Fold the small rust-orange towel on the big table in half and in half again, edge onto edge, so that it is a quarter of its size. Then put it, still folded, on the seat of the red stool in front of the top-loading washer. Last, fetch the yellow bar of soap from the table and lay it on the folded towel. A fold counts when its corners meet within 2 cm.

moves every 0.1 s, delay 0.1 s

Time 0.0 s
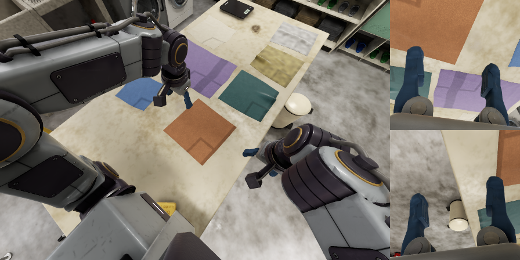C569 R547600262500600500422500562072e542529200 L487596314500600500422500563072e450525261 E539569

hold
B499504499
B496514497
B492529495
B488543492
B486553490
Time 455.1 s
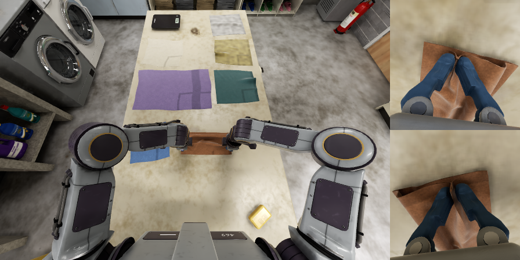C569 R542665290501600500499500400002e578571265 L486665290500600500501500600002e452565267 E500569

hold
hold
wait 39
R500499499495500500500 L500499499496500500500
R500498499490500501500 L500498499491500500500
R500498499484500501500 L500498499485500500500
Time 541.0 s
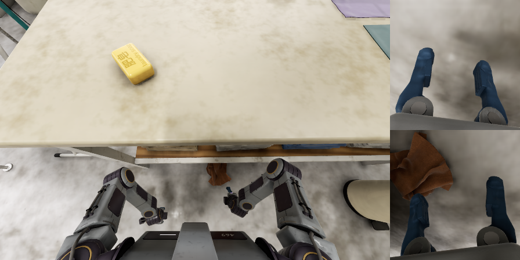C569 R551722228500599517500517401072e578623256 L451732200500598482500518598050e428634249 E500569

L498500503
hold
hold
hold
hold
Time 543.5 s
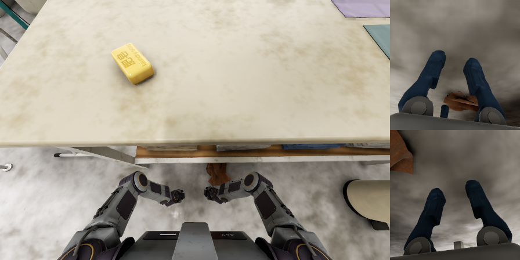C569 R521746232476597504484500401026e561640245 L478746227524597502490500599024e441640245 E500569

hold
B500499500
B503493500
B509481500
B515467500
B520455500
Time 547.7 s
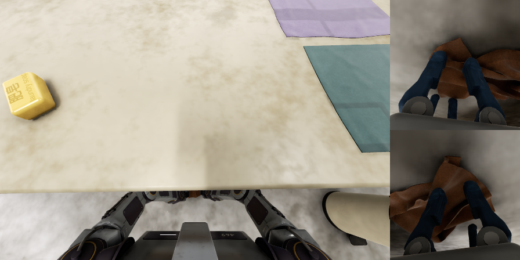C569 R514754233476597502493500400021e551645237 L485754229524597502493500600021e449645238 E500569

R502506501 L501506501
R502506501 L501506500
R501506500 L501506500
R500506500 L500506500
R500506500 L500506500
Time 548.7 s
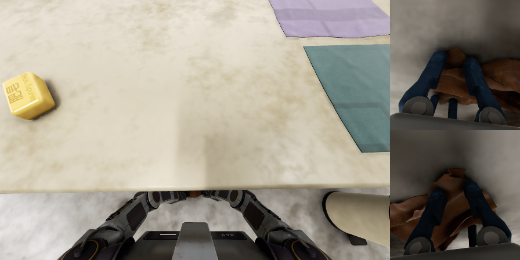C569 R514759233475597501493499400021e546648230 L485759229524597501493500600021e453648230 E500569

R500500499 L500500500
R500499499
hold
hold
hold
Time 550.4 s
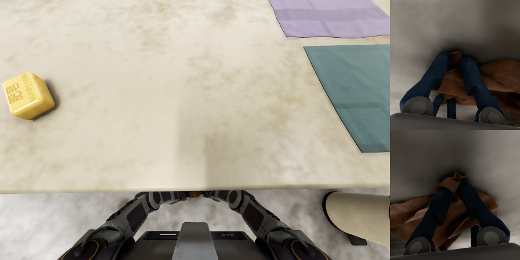C569 R514759233476597502493500400003e546648230 L485759229524597502493500600010e453648231 E500569

R500501501 L499501501500500500495
hold
R499502500 L500501500
hold
L501502500
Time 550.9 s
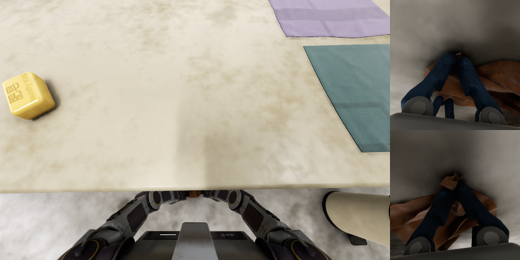C569 R514760233476597501493499400003e546648229 L485760229524597502493500600001e453648230 E500569

R500501500
hold
L500501500
hold
R500500500
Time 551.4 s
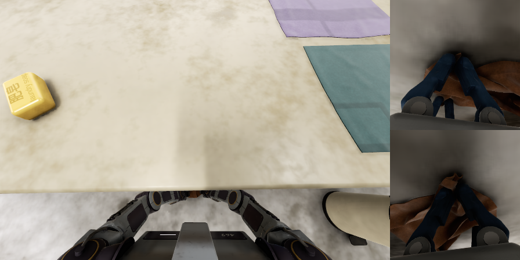C569 R514760233476597501493500400003e546648229 L485760229524597502493500600001e453648230 E500569

hold
R500501500
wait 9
L501502500
hold
L500501500
hold
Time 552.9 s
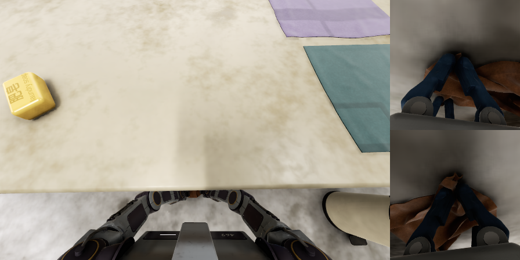C569 R514760233476597501493500400003e546648229 L485760229524597502493500600001e453648230 E500569

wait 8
L501502500
hold
L500501500
hold
hold
hold
hold
hold
hold
hold
L501502500
hold
hold
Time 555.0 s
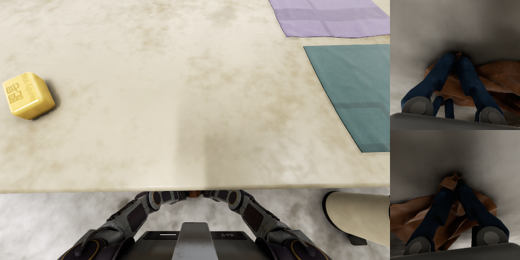C569 R514760233476597501493500400003e546648229 L485760229524597502493500600001e453648230 E500569

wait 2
R501494499500498500500 L500494499500501500500
R502486497500497500500 L499486498500503500500
R504476494500495500500 L497476496500504500500
R506470493500494500500 L494470496500504500500
R508468489500495500500 L492468493500503500500
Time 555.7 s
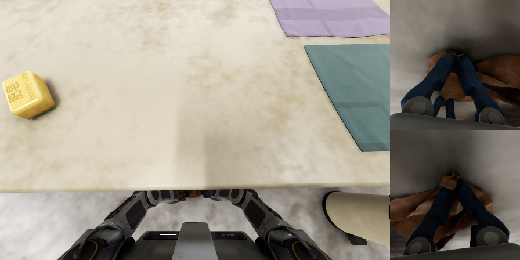C569 R515755232476597501497500400003e551644239 L485755228524597501496500600001e449644239 E500569

R510470484500496500500 L490469489500502500500
R511473481 L489472487
R512476481 L490476486
R511480484e516491509 L491481489e486491511
R508484488 L493485492
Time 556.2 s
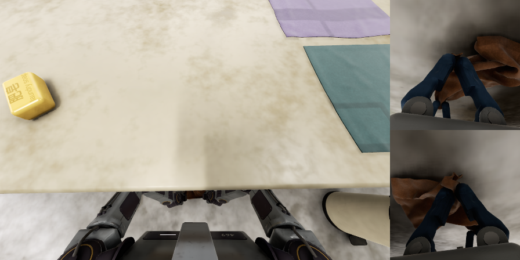C569 R519743225476597500501500400003e558638248 L481743224524597501498499600001e444638248 E500569

R505490492 L495490495
hold
hold
hold
hold
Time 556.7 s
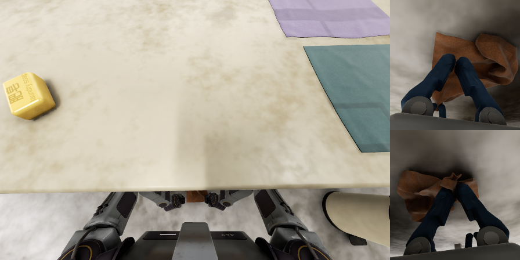C569 R521740223476597500501500400003e561637249 L479740222524597501498500600001e442637249 E500569

hold
L507509499500501499527
L514518498
L521526497500500498500
L524529497500500498500
L523527497500500498500
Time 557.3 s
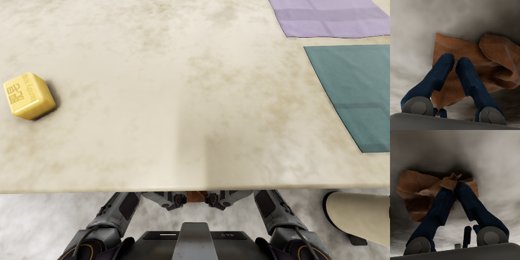C569 R521740223476597500501500400003e561637249 L484746222526597501499500600010e447641243 E500569

L519523498500500498500
L512514499
hold
hold
hold
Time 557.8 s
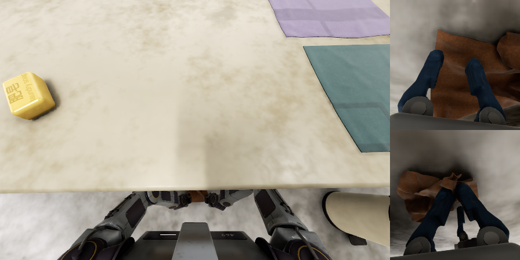C569 R521740223476597500501500400003e560637249 L490753221528596500499500600028e452645236 E500569

hold
hold
L500501500
L500503500
L500505500
L500506500
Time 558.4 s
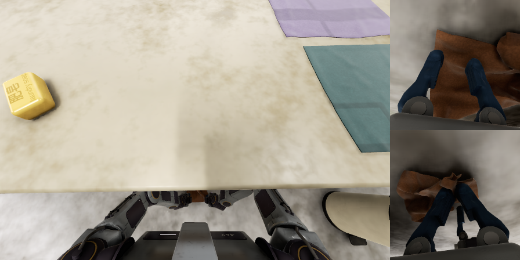C569 R521740223476597500501500400003e560637249 L490754221528596500499500600028e452646235 E500569

L500506499
L500506500
L500505500
L500505500
L501505500
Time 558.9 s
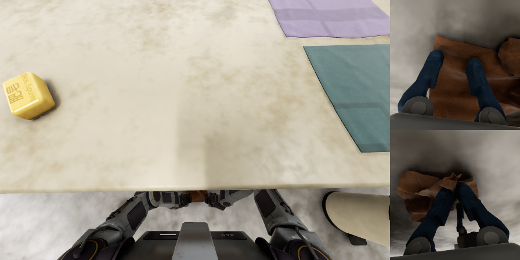C569 R521740223476597500501500400003e560637249 L490756221528596500499500600028e453647232 E500569

L501505500
L500506500
L500506500
L500506500
L500506499
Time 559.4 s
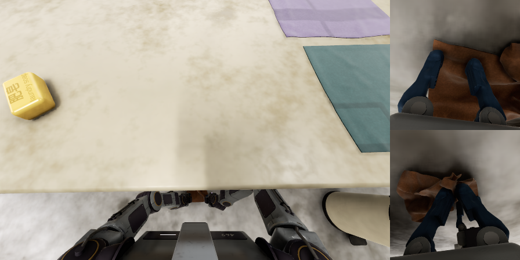C569 R521740223476597500501500400003e560637249 L490759221528596500499500600028e455648228 E500569

L500506500
L500500500
hold
hold
hold
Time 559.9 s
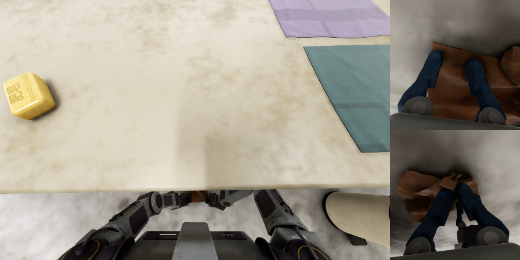C569 R521740223476597500501500400003e560637249 L490759221528596500499500600028e455649228 E500569

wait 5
L500501500
L500503500
hold
L500502500499500500490
L500502500500500500490
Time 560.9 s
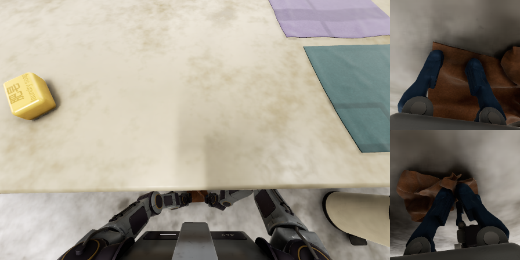C569 R521740223476597500501500400003e561637249 L490759221528596500499500600028e455649227 E500569

L500501500500500500490
hold
L500501499500500500490
L500501499500500500491
L500501499500500500491
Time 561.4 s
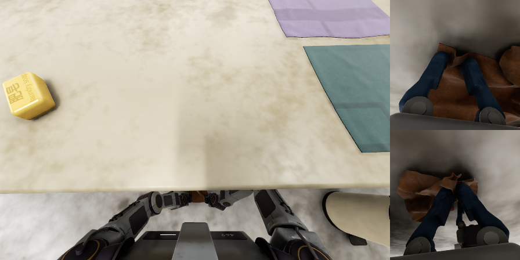C569 R521740223476597500501500400003e561637249 L490759221528596500499500600011e455649227 E500569

L500501500500500500495
L500501500
L500501500500500500495
L500502500
hold
